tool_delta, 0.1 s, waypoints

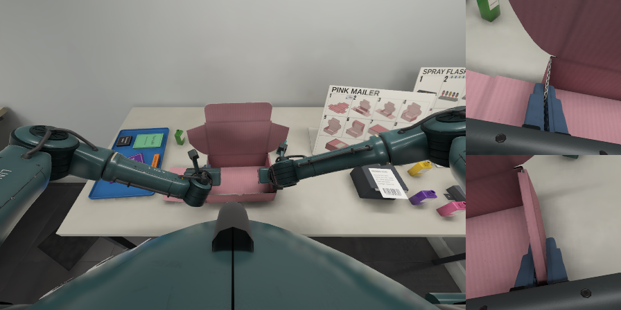R 137 565 368, 0 87 50, 100 -2 4, 9. L -95 542 393, -1 60 80, 100 -1 2, 2. Base. Head 0 50. Camera 597, 0 76 64, 100 0 0

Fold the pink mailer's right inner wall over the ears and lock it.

R501500501497500500491 L495497504501499500498 B500500500 E501500
